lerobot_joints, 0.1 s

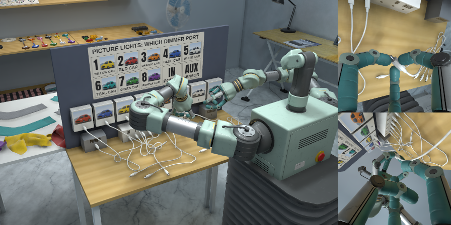R joints 93 41 -90 120 -116 35 79, 505 24 208, 34 82 -46, -91 17 -37, 31, tips 0 28 103, 18 10 146, -18 10 147. L joints 100 46 -93 112 -111 72 -4, 533 122 155, 32 -40 -86, 53 -67 52, 14, tips 0 15 132, 12 -7 132, -13 -7 132. Torso joints 276. Base. Camera -650 927 924, 76 -46 -47, -51 -86 0
{"right_j1.pos": 93.1, "right_j2.pos": 41.4, "right_j3.pos": -90.3, "right_j4.pos": 119.7, "right_j5.pos": -116.0, "right_j6.pos": 34.6, "right_j7.pos": 78.7, "right_grip.pos": 22, "right_thumb_x.pos": 0.0, "right_thumb_y.pos": 28.4, "right_thumb_z.pos": 102.6, "right_index_x.pos": 18.5, "right_index_y.pos": 10.3, "right_index_z.pos": 146.3, "right_middle_x.pos": -18.1, "right_middle_y.pos": 10.3, "right_middle_z.pos": 146.7, "left_j1.pos": 100.1, "left_j2.pos": 46.0, "left_j3.pos": -92.8, "left_j4.pos": 112.2, "left_j5.pos": -110.8, "left_j6.pos": 72.3, "left_j7.pos": -3.6, "left_grip.pos": 10, "left_thumb_x.pos": 0.0, "left_thumb_y.pos": 15.4, "left_thumb_z.pos": 132.4, "left_index_x.pos": 12.5, "left_index_y.pos": -7.4, "left_index_z.pos": 131.9, "left_middle_x.pos": -13.1, "left_middle_y.pos": -7.4, "left_middle_z.pos": 132.3, "t1.pos": 276.1, "forward.pos": 0.0, "left.pos": 0.0, "turn_left.pos": 0.0}

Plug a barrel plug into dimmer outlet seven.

{"right_j1.pos": 92.0, "right_j2.pos": 41.3, "right_j3.pos": -90.1, "right_j4.pos": 119.8, "right_j5.pos": -117.7, "right_j6.pos": 33.8, "right_j7.pos": 79.8, "right_grip.pos": 22, "right_thumb_x.pos": 0.0, "right_thumb_y.pos": 28.2, "right_thumb_z.pos": 101.9, "right_index_x.pos": 18.2, "right_index_y.pos": 10.2, "right_index_z.pos": 146.2, "right_middle_x.pos": -18.4, "right_middle_y.pos": 9.7, "right_middle_z.pos": 146.7, "left_j1.pos": 96.1, "left_j2.pos": 48.2, "left_j3.pos": -89.7, "left_j4.pos": 110.7, "left_j5.pos": -104.9, "left_j6.pos": 64.6, "left_j7.pos": -13.1, "left_grip.pos": 0, "left_thumb_x.pos": 0.0, "left_thumb_y.pos": 13.4, "left_thumb_z.pos": 130.6, "left_index_x.pos": 11.7, "left_index_y.pos": -5.4, "left_index_z.pos": 131.0, "left_middle_x.pos": -12.6, "left_middle_y.pos": -5.6, "left_middle_z.pos": 131.8, "t1.pos": 281.3, "forward.pos": 0.1, "left.pos": 0.0, "turn_left.pos": 0.0}
